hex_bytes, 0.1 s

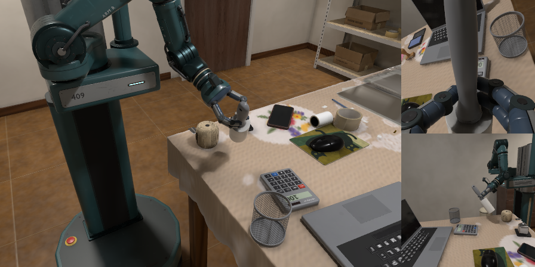R 102 401 651, 66 52 -55, -76 45 -48, 11, tips 0 -13 121, 10 11 122, -10 13 123. Camera 596, 0 56 83, 100 0 0

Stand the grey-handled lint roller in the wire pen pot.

8C382286C84787B749FFF800800800800800800800800800
